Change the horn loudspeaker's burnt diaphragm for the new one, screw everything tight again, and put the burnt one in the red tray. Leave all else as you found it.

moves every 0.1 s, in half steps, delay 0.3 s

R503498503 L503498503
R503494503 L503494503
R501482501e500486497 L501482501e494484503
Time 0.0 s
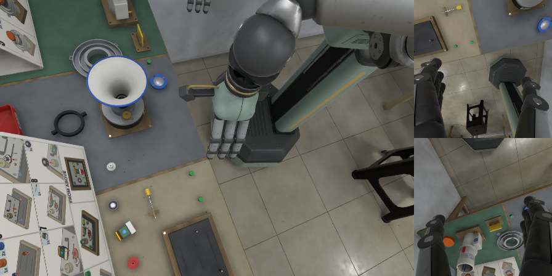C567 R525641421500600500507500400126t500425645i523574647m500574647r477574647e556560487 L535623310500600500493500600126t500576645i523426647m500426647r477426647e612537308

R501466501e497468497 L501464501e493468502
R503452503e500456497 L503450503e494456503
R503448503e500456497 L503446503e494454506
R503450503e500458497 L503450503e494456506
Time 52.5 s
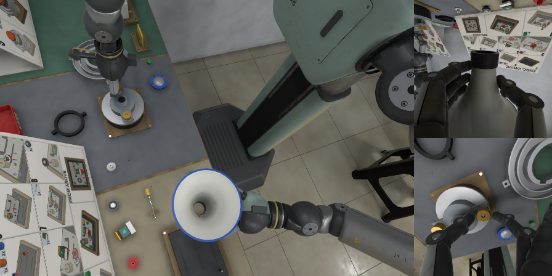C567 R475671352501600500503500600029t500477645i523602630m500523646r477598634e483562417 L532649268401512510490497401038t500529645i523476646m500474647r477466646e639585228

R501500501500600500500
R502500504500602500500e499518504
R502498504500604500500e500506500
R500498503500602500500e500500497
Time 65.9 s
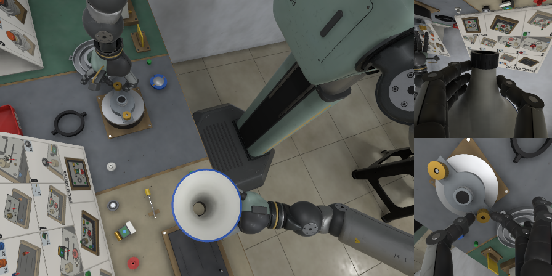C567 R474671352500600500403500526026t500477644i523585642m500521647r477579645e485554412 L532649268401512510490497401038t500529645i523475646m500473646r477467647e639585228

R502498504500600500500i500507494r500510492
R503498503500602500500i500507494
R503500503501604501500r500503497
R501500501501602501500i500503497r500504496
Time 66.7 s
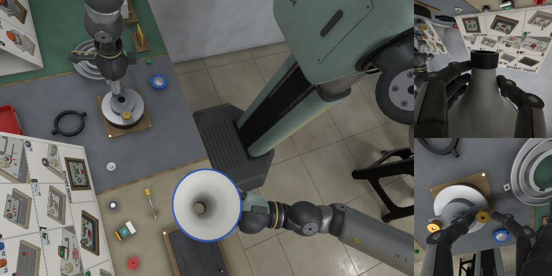C567 R474671352500600500492500600028t500477645i523601630m500522647r477599632e483563417 L532649268401512510490497401038t500529645i523475646m500473646r477467647e639585228

R502498504500602500500r500502498
R503498503500602500500e499514501
R501500501500604500500r500501499e500502497
R501498501500602500500 Lt500491498r500506498
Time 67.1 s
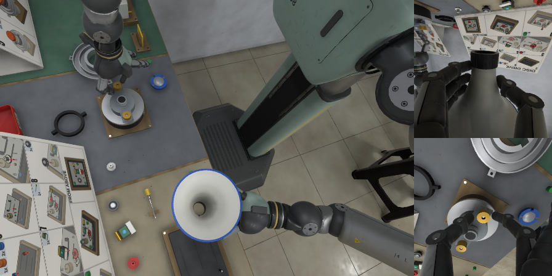C567 R474671352500600500563500578029t500476645i523602629m500522647r477603629e482568419 L531649268401512510490497401038t500529645i523475646m500473646r477467647e639585228

R501498501500602500500e501496493
R503498503500602500500t500503500m500497500r500502498
R501498501500602500500t500505500m500495500e500502497
R502500504500586500500t500505500m500495500r500501499e501490493
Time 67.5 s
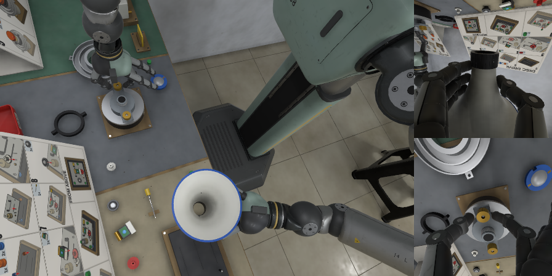C567 R474671352500600500599500512029t500476645i523602629m500522647r477601630e482570419 L532649268401512510490497401038t500529645i523475646m500474646r477467646e639585228

R500498503500548500500t500505500m500495500
Rt500505500m500495500
Rt500502499m500498499
Rt500506498i500498502m500491497r500500499
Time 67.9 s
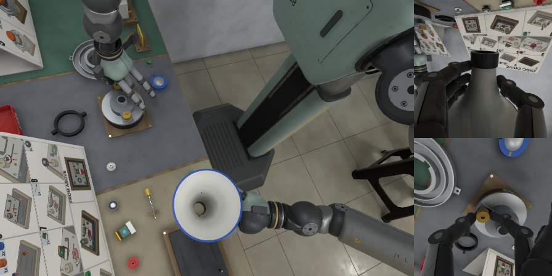C567 R474671352500600500586500448020t500480645i523602629m500518647r477601631e482568419 L531649268401512510490497401038t500529645i523475646m500474646r477467646e639585228

R503498503500484500500t500510496i500496504m500485494r500497503
R503498503500444500500t500512495i500494505m500482492r500494505
R500498503499410501500t500513495i500494505m500482492r500494505
R500498503499400501500i500494505m500483493r500494505e504474487
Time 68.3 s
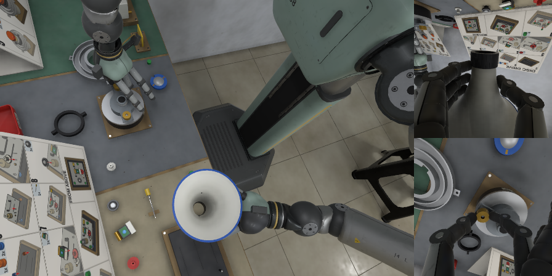C567 R474671352501600500585500447018t500481645i523602630m500517647r477599632e482568419 L531649268401512510490497401038t500529645i523475646m500474646r477467646e639585228

R501498501500398500500i500493505r500495504
R501498501500398500500i500493505r500496503
R500498503500398500500i500493504
R501498501500396500500i500493504
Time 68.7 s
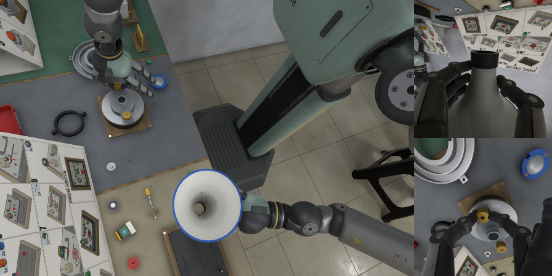C567 R474671352500600500600500509015t500482645i523595635m500515646r477592638e483565418 L532649268401512510490497401038t500529645i523475646m500474646r477467646e639585228

R501498501500396500500i500493504e507472484
R501498501499398501500i500493504
R501498501499398501500e503488494
R501498501500398500500t500511496i500496502r500499500
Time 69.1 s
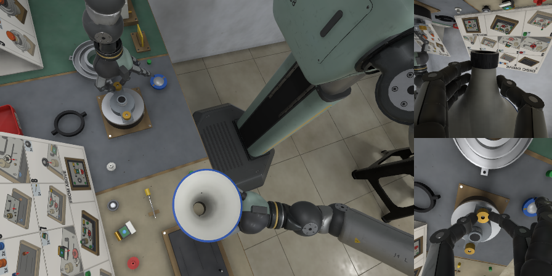C567 R475671352500600501566499575015t500482645i523586641m500516646r477590640e484560415 L532649268401512510490497401038t500529645i523475646m500474646r477467646e639585228

R500498503499396499500e500500500
R501498501499396499500e499506501
R501498501500398500500i500498501r500496502
R501498501500396500500r500494503e500500497
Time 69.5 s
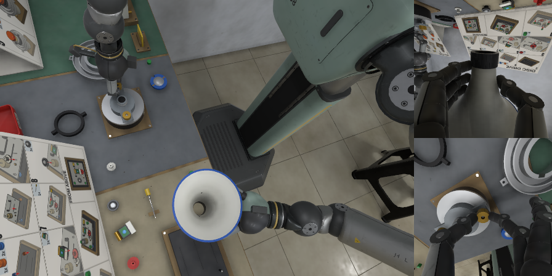C567 R474671352500600501495499600015t500483645i523580644m500516646r477588641e485556413 L531649268401512510490497401038t500529645i523475646m500474646r477467646e639585228

R501498501500398500500
R501498501500396500500r500495503
R501498501499414501500t500507498m500489496r500498501
R501500501497454500500t500501500m500498500r500502499
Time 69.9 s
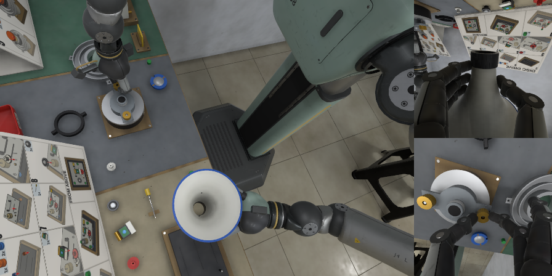C567 R474671353500600500427500568015t500483644i523579645m500516646r477584642e485555413 L532649268401512510490497401038t500529645i523475646m500474646r477467646e639585228

Rt500499500m500501500
R500500503
R500500503500518500500t500499500m500500499
R502500504500558500500t500499500m500501500
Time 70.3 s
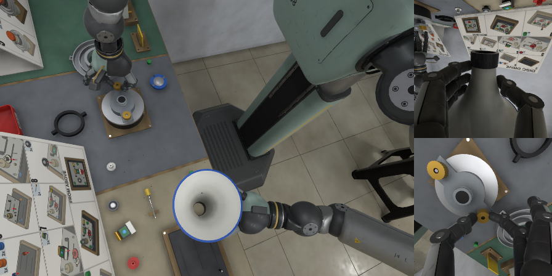C567 R474671352500600500403500525017t500482645i523578645m500517647r477582643e486553412 L532649268401512510490497401038t500529645i523475646m500474646r477467646e639585228

R502500504500590500500t500496500m500504500
R502498504500600500500t500494500i500511494m500505500r500509495
R502498504500600500500t500495500i500516490r500513491
R500498503500602500500t500498500i500517489m500502500r500512492
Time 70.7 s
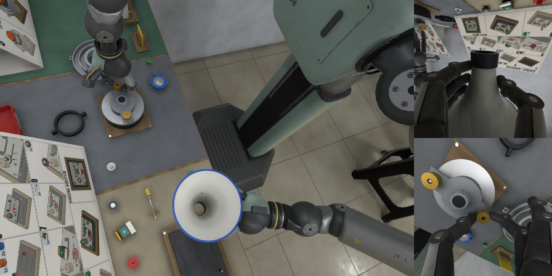C567 R474671352500600500414500552021t500480645i523578645m500519647r477584642e485554413 L532649268401512510490497401038t500529645i523475646m500474646r477467646e639585228

R501498501500602500500i500513491r500509493e496522504
R503498500500602500500i500509494r500507494
R501500501500602500500i500506495
R500500503500600500500r500504496
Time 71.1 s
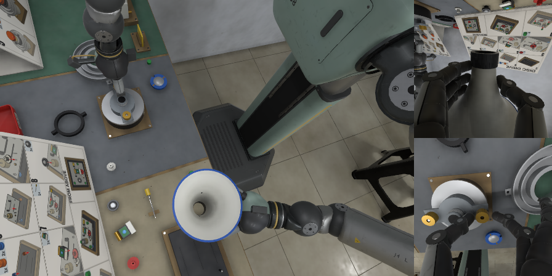C567 R474671353500600500473500596028t500476645i523594636m500523647r477597634e483560416 L532649268401512510490497401038t500529645i523475646m500474646r477467646e639585228

R500500503500602500500i500502498r500503498
R502498504500602500500e497520506
R502498504500602500500i500501499r500504496 Lr500505500
R501498501500604500500
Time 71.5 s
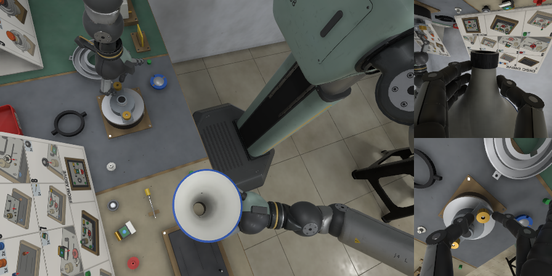C567 R474671352500600500547500588029t500476645i523601630m500523647r477599633e483565418 L532649268401512510490497401038t500529645i523475646m500474646r477467646e639585228

R503500503500604500500r500502498e500504497
R503500503500600500500
R501498501500602500500t500503500m500497500e500504497
R500500503500604500500t500505500m500495500e500496497
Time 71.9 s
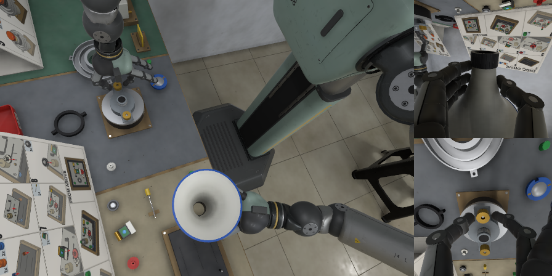C567 R474671353500600500595500530029t500476645i523602629m500523647r477602629e482570420 L532649268401512510490497401038t500529645i523475646m500474646r477467646e639585228

R500498503500584500500t500505500m500495500
R501498501500548500500t500505500m500495500
Rt500505500m500495500
Rt500502499m500497499
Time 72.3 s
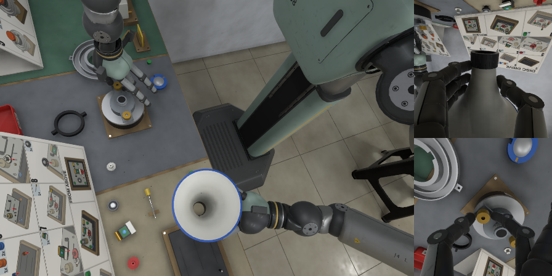C567 R474671353500600500590500457023t500479645i523602629m500520647r477603629e482569419 L532649268401512510490497401038t500529645i523475646m500474646r477467646e639585228

Rt500505498i500498502m500491497r500497503
R503500503500484500500t500510496i500495504m500484493r500494505
R500500503500444500500t500512495i500494505m500482492r500494505e501484493
R500498503500412500500i500494505m500482493r500494505
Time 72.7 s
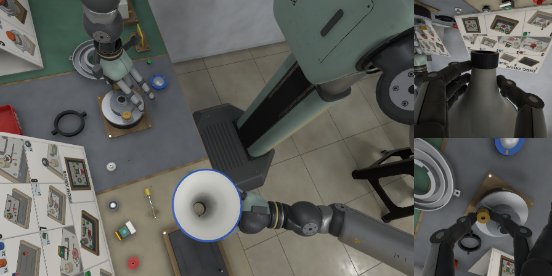C567 R474671353500600500584500446019t500481645i523602629m500518647r477603629e482570420 L532649268401512510490497401038t500529645i523475646m500474646r477467646e639585228

R500498503500398500500t500512496i500494505r500494505
R500498503500396500500i500493505r500493505
R500498503500396500500i500493504r500493505e504472490
R501496501499396501500i500493504r500494504
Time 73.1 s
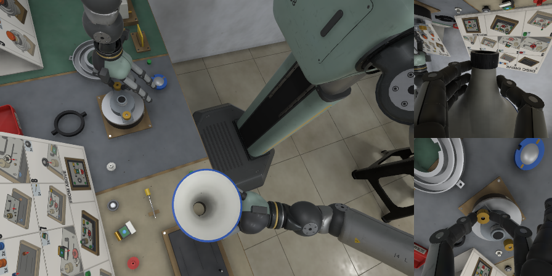C567 R474671353500600501599500489016t500482644i523596634m500516646r477596635e482567418 L532649268401512510490497401038t500529645i523475646m500474646r477467646e639585228

R503496503500398500500i500493504r500494504
R500498503500398500500i500493504
R500498503499398499500i500493504e507472484
R503498503499398499500i500494503
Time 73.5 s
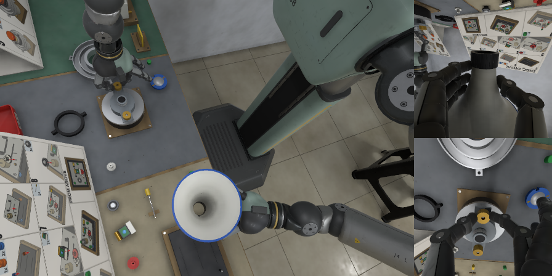C567 R474671353500600500579500562016t500482645i523588640m500516646r477588640e483562416 L532649268401512510490497401038t500529645i523475646m500474646r477467646e639585228

R503498503500398500500e504484490
R502498504500398500500e500500497
R502498504500396500500
R502498504499396501500e500500500
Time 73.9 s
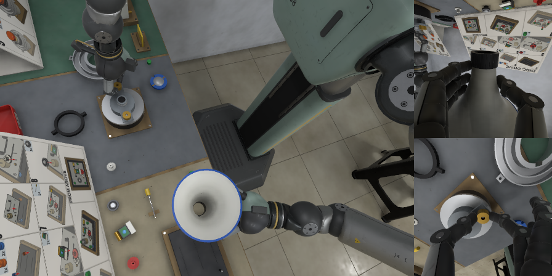C567 R474671352500600500514500599016t500482645i523580644m500516646r477585642e484557414 L532649268401512510490497401038t500529645i523475646m500474646r477467646e639585228

R502498504499398501500e500502500
R502498504500398500500e499506501
R502498504500396500500
R502498504500414500500t500507497m500489496
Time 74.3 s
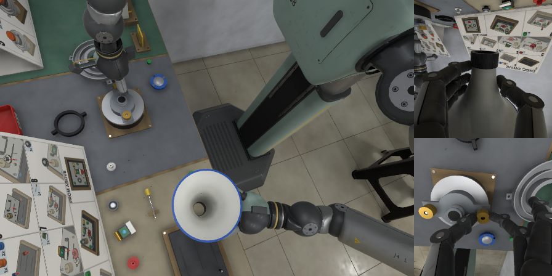C567 R474671352500600500442500581016t500482645i523579644m500516646r477585642e485556413 L532649268401512510490497401038t500529645i523475646m500474646r477467646e639585228

R502498504500454500500t500501500m500498500
Rt500499500m500501500
hold
R502498504500518500500t500499500
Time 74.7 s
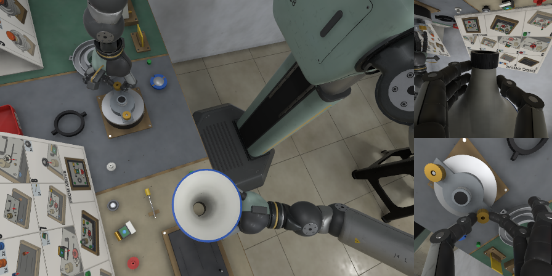C567 R474671353500600500404500527017t500482645i523579644m500516647r477585642e485554413 L532649268401512510490497401038t500529645i523475646m500474646r477467646e639585228

R502498504500556500500t500499500m500501500
R500498503500588500500t500496500m500504500
R501500501500602500500t500495500i500511494r500508495
R500500500500602500500i500514492r500509494
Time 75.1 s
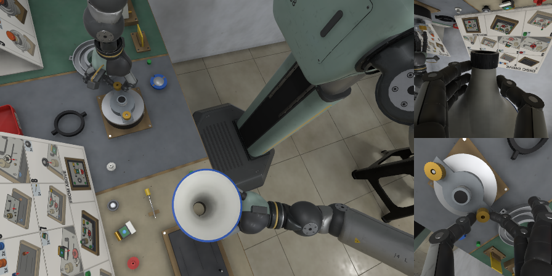C567 R475671353500600500407500536020t500480645i523579644m500518647r477585642e485554413 L532649268401512510490497401038t500529645i523475646m500474646r477467646e639585228

R501498501500600500500t500498500i500514492m500502500r500508494
R501498501500602500500i500512492r500505496
R501498501499602501500i500510493r500511491e497520503
R501500501500602500500i500507494
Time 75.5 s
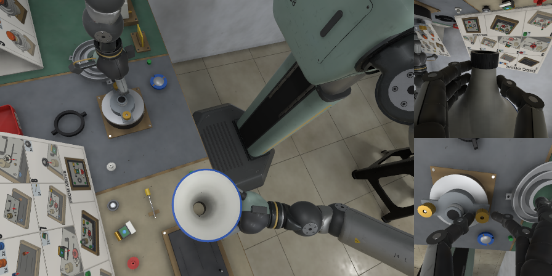C567 R474671353500600500455500590028t500476645i523589639m500522647r477592638e484560416 L531649268401512510490497401038t500529645i523475646m500474646r477467646e639585228

R501498501500602500500i500504496
R501498501500602500500
R501498501500602500500
R501500501500604500500i500501499
